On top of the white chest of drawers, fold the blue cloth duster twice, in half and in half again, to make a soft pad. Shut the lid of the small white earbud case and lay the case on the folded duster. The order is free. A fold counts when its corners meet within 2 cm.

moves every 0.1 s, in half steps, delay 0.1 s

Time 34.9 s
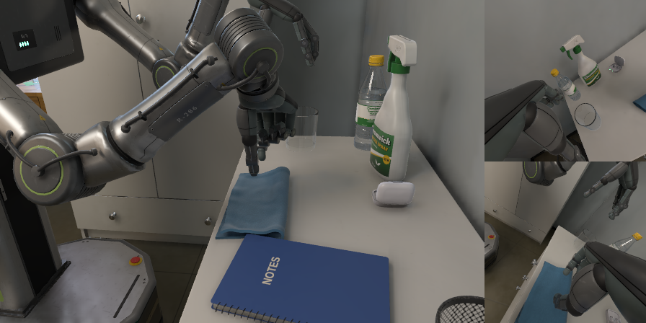C525 R510572412500600500524500597027t518525648i518586649m508552588r488548578l474547571e435558383 L526538475500600500401500515114t518513647i525376648m505376649r485375645l467377622e458551509

R507550541
hold
R499508508500498498500
hold
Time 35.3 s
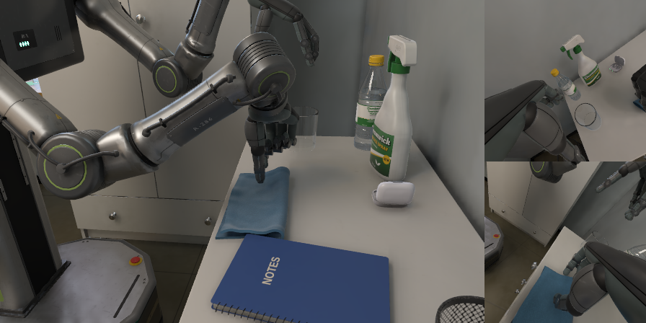C525 R512581421500600500517500599027t518525648i518586649m508552588r488548578l474547571e436561391 L526538476500600500401500515114t518513647i525376648m505376649r485375645l467377622e458551509

hold
hold
R500500502
R498504500
R498508500
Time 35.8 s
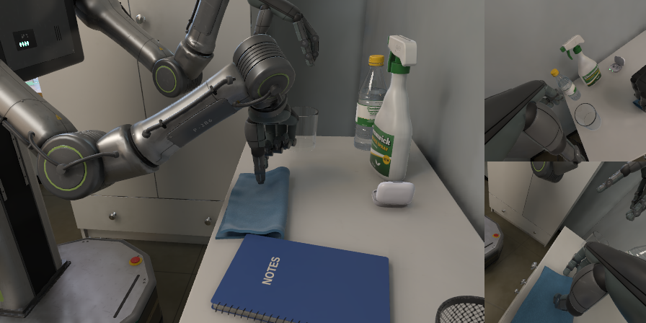C525 R512581421500600500516500599027t518525648i518586649m508552588r488548578l474547571e436561392 L526538475500600500401500515114t518513647i525376648m505376649r485375645l467377622e458551509

R498512500
R498514502
R498514502
R498514502
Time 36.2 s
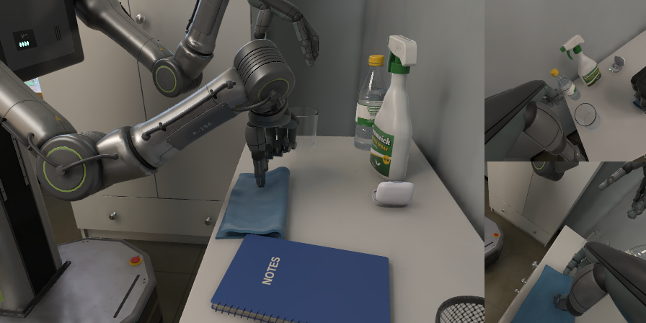C525 R512583421500600500516500599027t518525648i518586649m508552588r488548578l474547571e436562392 L526538475500600500401500515114t518513647i525376648m505376649r485375645l467377622e458551509

R498512500
R498512500
R498510502t500501500
R498498502
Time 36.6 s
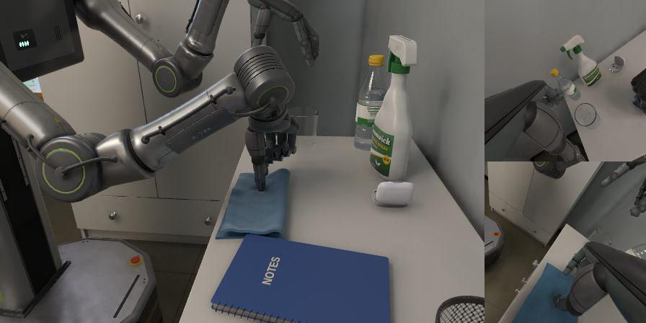C525 R512585421500600500516500599026t518525648i518586649m508552588r488548578l474547571e435563392 L525538475500600500401500515114t518513647i525376648m505376649r485375645l467377622e458551509

Rt499500501
hold
hold
hold
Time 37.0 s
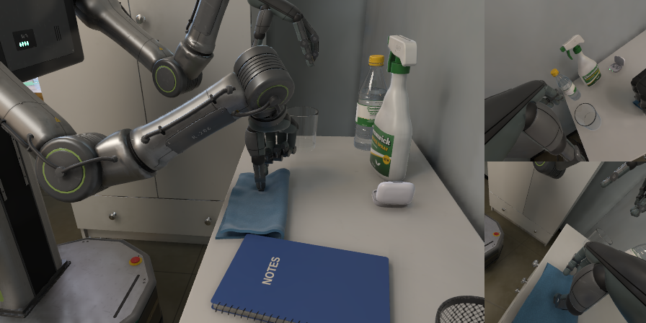C525 R512585421500600500516500599026t518525648i518586649m508552588r488548578l474547571e435563392 L526538475500600500401500515114t518513647i525376648m505376649r485375645l467377622e458551509

hold
Rt500504500i500498500
R498500498t500507500i500495500
R498500496
R499502494t500507499i500495500
R499502494t500507499i500495500
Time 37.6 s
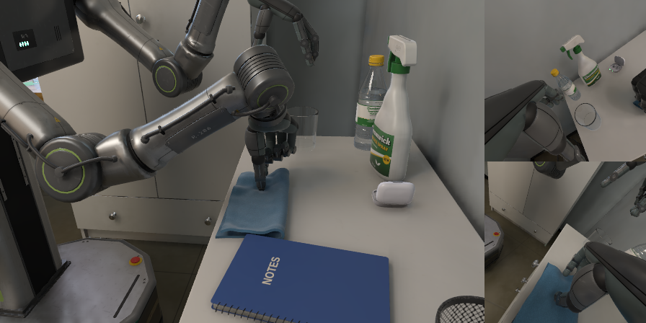C525 R512585420500600500516500599020t518530649i518583649m508552588r488548578l474547571e435563392 L526538475500600500401500515114t518513647i525376648m505376649r485375645l467377622e458551509

R499502494i500495500
Ri500494500
R496502496t500503500i500494500
R496502496t500503500i500494500
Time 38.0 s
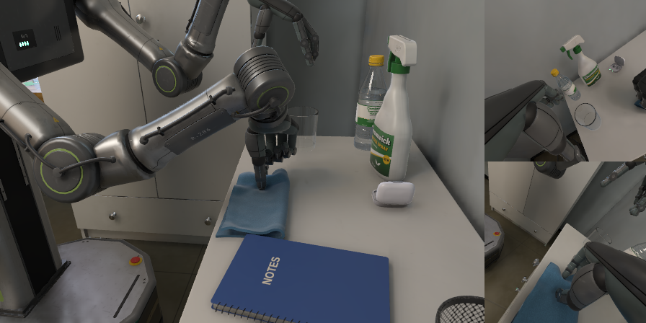C525 R512585419500600500516500599012t518535648i518578650m508552588r488548578l474547571e435562391 L525538475500600500401500515114t518513647i525376648m505376649r485375645l467377622e458551509

R497502494t500504500i501494500
R497502494500500502500t500504500i501493500
Rt500504500i501493500
R496502496t500504500i501493499
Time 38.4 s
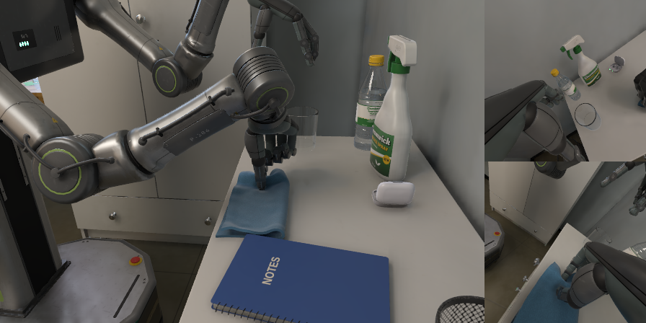C525 R511585418500600500516500599004t518539648i519571650m508552588r488548578l474547571e435562390 L525538476500600500401500515114t518513647i525376648m505376649r485375645l467377622e458551509

R497502494t500504500i501492499
Rt500505500i501493499
Rt500505500i500498499
R498504498t500506500
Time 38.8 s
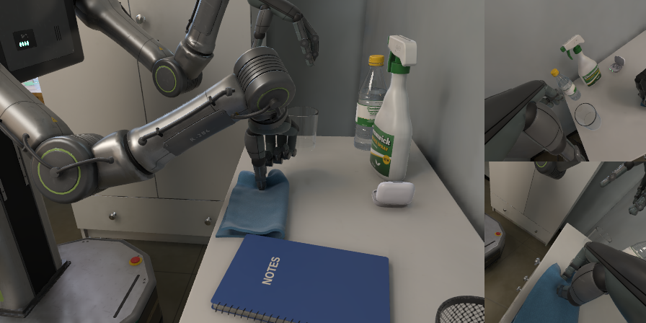C525 R511585417500600500516500599000t518542648i519567650m508552588r488548578l474547571e435562390 L526538476500600500401500515114t518513647i525376648m505376649r485375645l467377622e458551509

Rt500507499
Rt501510497i502488497
Rt502523491i504474490m500500497r500500497l501500497
Rt504535483i507462481m500500496
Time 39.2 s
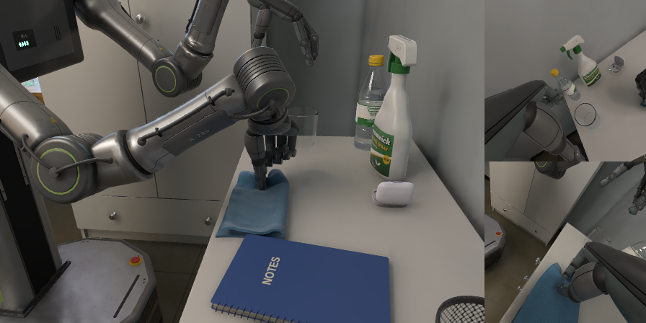C525 R511585417500600500516500599000t518545649i519568650m508552588r488548578l474547571e435562389 L525538475500600500401500515114t518513647i525376648m505376649r485375645l467377622e458551509

Rt504538481i504460478r500500496
Ri499464479m500500496r500500497l501501497
R498496500502500500500i505463479m500500496r500500497
R498490496510500497500m500500496r500500497l501501497
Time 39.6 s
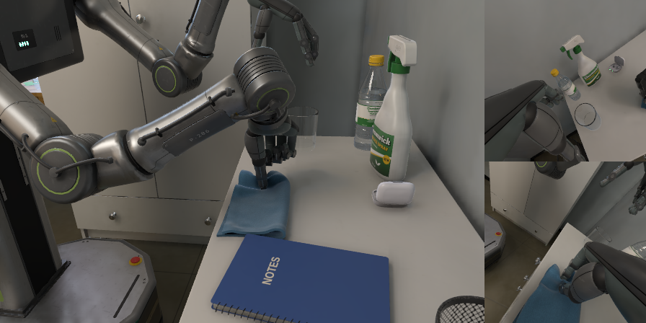C525 R511585417499600500516500599000t515547648i521564650m508552583r488548574l475547567e435562389 L525538475500600500401500515114t518513647i525376648m505376649r485375645l467377622e458551509

R497482492518502496500t508537482i507462479m500500496r500501497l500500497
R495476488527502494500m500500496r500501497
R495468486529502494500r500501497l500500497
R495464484531500495500m500501497r499501497
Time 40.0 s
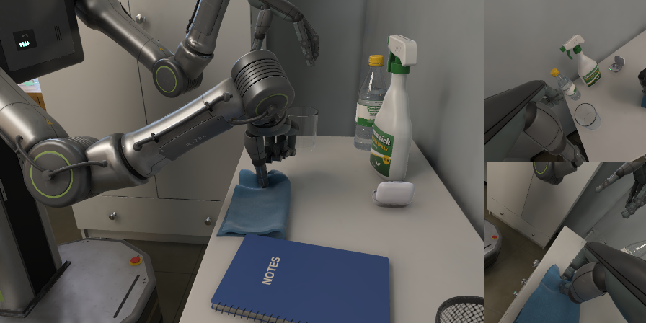C525 R511583416501600508517492598000t514547647i520564650m508552578r489549570l475548564e433562386 L526538475500600500401500515114t518513647i525376648m505376649r485375645l467377622e458551509

R496462482531500495500l500501498
R494458477533500495500m500501498r499501498
R492456473533500495500m500501499r500502499l500501499
R491456465535500493500r500502499
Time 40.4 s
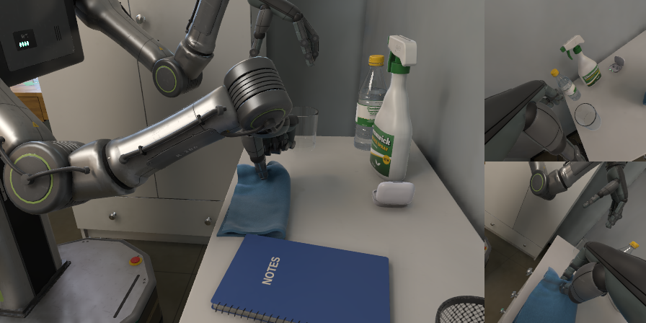C525 R511577414504597525516475595000t514548647i520564650m508553575r488549568l474549561e431560378 L526538475500600500401500515114t518513647i525376648m505376649r485375645l467377622e458551509

R491460459537500493500
R490466451533500495500i508461479
R489474443526500496500
R488488435516500497500
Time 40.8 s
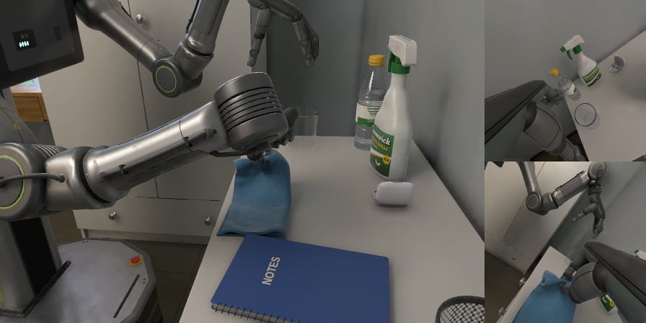C525 R510570408508590543515457589000t514548647i520564650m508554574r488551567l474549560e427558370 L526538475500600500401500515114t518513647i525376648m505376649r485375645l467377622e458551509

R486502429t509537482
R484520426
R484536428
R485550439494500501500
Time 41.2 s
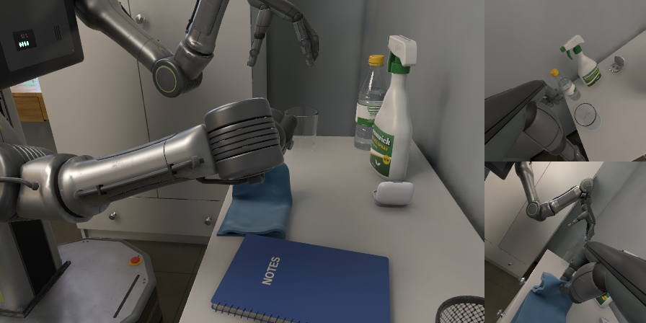C525 R508570397509587549515450585000t513547647i520564650m508554574r488551567l474549560e424554363 L526538475500600500401500515114t518513647i525376648m505376649r485375645l467377622e458551509

R488556449490500503500
R493542467
R495524486492500501500
hold
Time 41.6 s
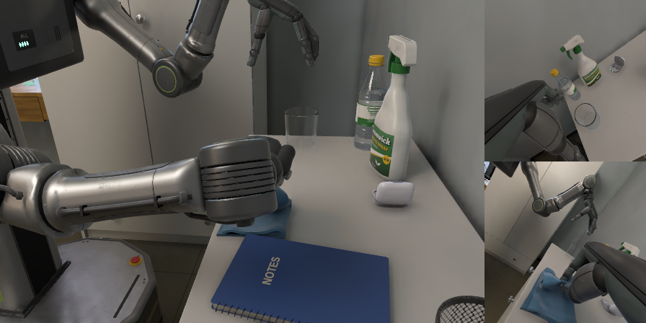C525 R506578387508588547515453587000t513547647i520564650m508554574r488551567l474549560e423553360 L526538475500600500401500515114t518513647i525376648m505376649r485375645l467377622e458551509

hold
hold
R498496502
hold
hold
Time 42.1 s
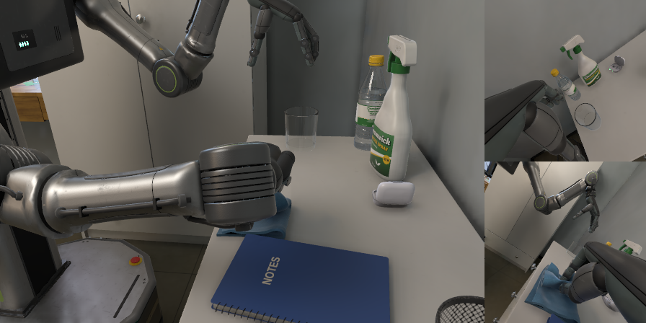C525 R506580387508589545515455588000t513547647i520564650m508554574r488551567l474549560e423553360 L526538475500600500401500515114t518513647i525376648m505376649r485375645l467377622e458551509

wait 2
R498496502
hold
R498494504t509536483i508462480
R499490506492500501500t507518492i504480491m500499503r500499502l501499502
R499486506486500503500t505487500i499516501m500496506r500498504l501499504
R499484508480500502500t503467501i496529500m500497510r500497509l501498508
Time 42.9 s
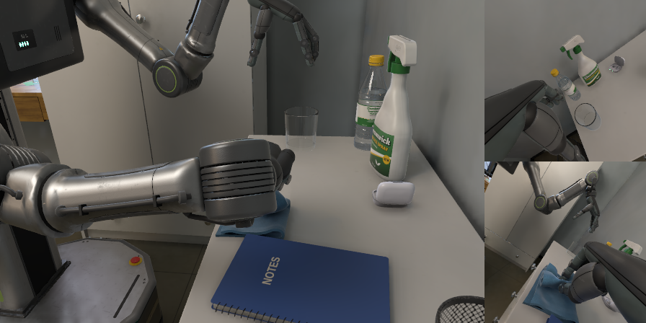C525 R506579387507590543515456589000t517546648i525563650m508553576r488550568l474549562e423553360 L526538475500600500401500515114t518513647i525376648m505376649r485375645l467377622e458551509

R499484510478500504500t500463501i491537499m500498509r500499506
R499486510476500504500t500473500m500501507
R499486510476500504500t500491499i499510499m500502504r500500502l500500502
R499488508476500504500r500500502l500500502
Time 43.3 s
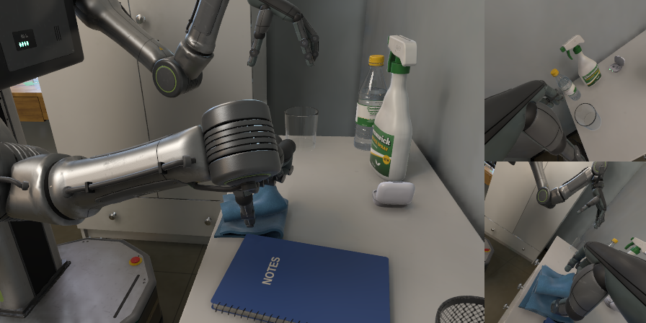C525 R506577387505595532516468593047t518511648i517600649m508551587r488549575l475547569e424553361 L526538475500600500401500515114t518513647i525376648m505376649r485375645l467377622e458551509

R499490508476500504500t500501500r500500502
R499492506476500504500t500501500r500500502
R499496506476500504500
R499498506476500504500r500499501
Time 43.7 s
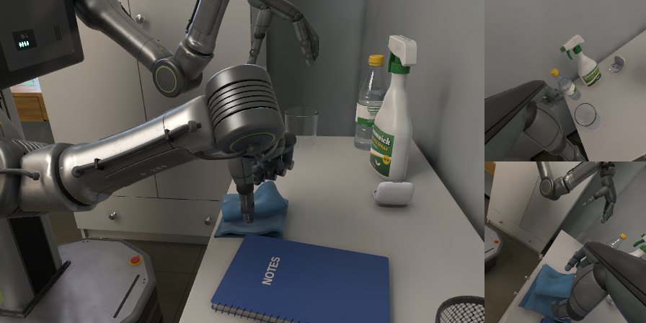C525 R506576388503598520517480596047t518511648i518600649m508552588r488549577l475547570e426553363 L526538475500600500401500515114t518513647i525376648m505376649r485375645l467377622e458551509

R499502506478500504500
R497504506478500504500
R498504500478500502500
R494502479
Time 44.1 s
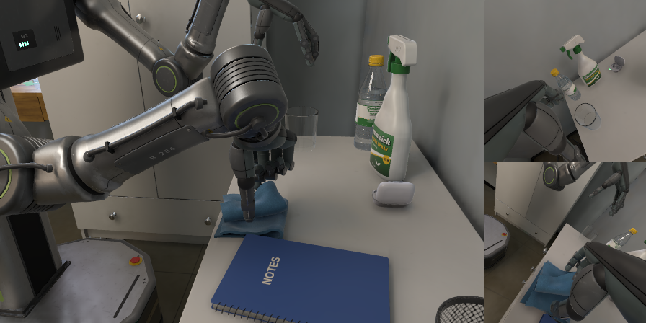C525 R506577388501600506517494598046t518512648i518600649m508552588r488548578l475547570e428553366 L526538475500600500401500515114t518513647i525376648m505376649r485375645l467377622e458551509

R491502459
R487504439
R486508431
R484510426
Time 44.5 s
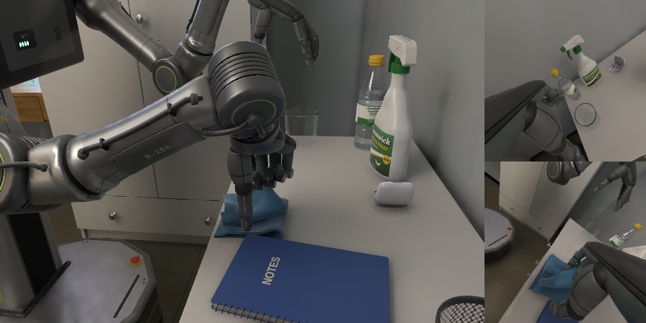C525 R505578381501600501517499599046t518512648i518600649m508552588r488548578l475547570e427552364 L526538475500600500401500515114t518513647i525376648m505376649r485375645l467377622e458551509

R486506431
R487492439
R490474451
R493450465498500500500
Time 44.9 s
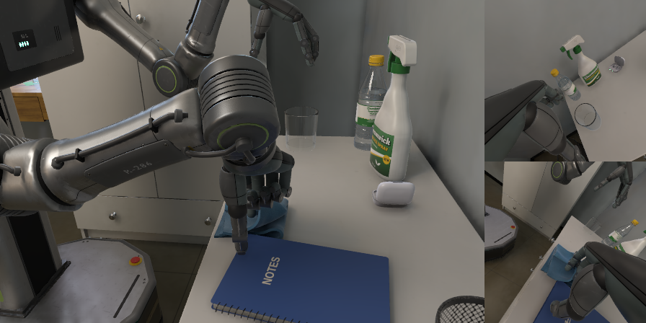C525 R503579369501600501517499599046t518512648i518600649m508552588r488548578l475547570e425549358 L526538475500600500401500515114t518513647i525376648m505376649r485375645l467377622e458551509

R494438477
R495448490
R496470496
hold
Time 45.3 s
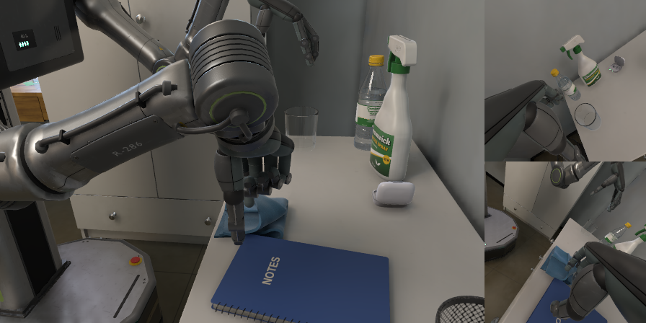C525 R502571365501600500517500599046t518512648i518600649m508552588r488548578l475547570e425544354 L526538475500600500401500515114t518513647i525376648m505376649r485375645l467377622e458551509

hold
hold
hold
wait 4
R494490526491502491500
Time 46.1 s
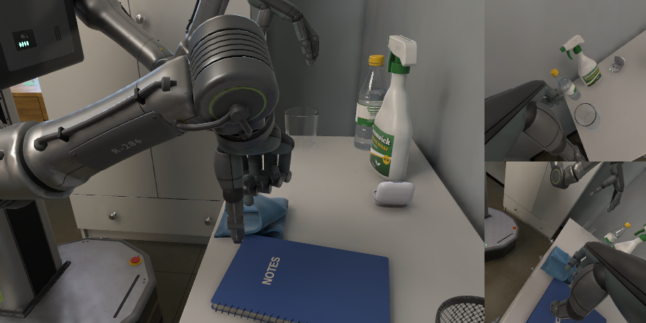C525 R502571365500600500517500599046t518512648i518600649m508552588r488548578l475547570e425543354 L526538475500600500401500515114t518513647i525376648m505376649r485375645l467377622e458551509

R490484549481506484500
R486480571476508478500
R483480581476508476500
R485486585480504478500
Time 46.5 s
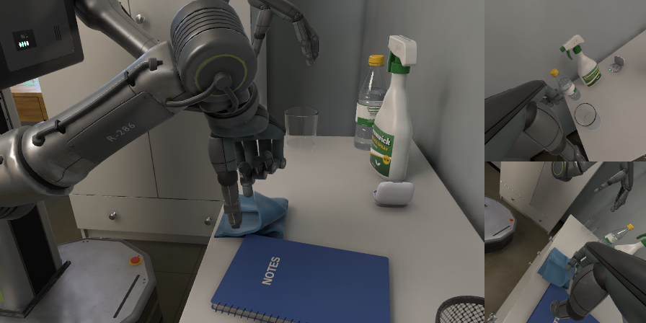C525 R502569372508599490520508598046t518512648i518600649m508552588r488548578l475547570e422548355 L526538475500600500401500515114t518513647i525376648m505376649r485375645l467377622e458551509

R488496587482502480500
R493508584485500485500
R495520578489500489500
R495538560493498493500
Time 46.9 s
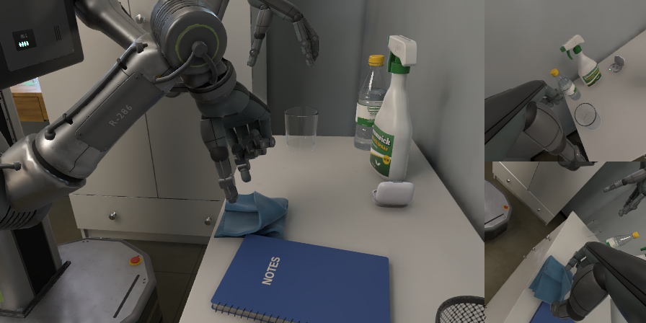C525 R501568385519596480523516596046t518512648i518600649m508552588r488548578l475547570e421557362 L526538475500600500401500515114t518513647i525376648m505376649r485375645l467377622e458551509

R495552538
R496546520
R497528508
hold
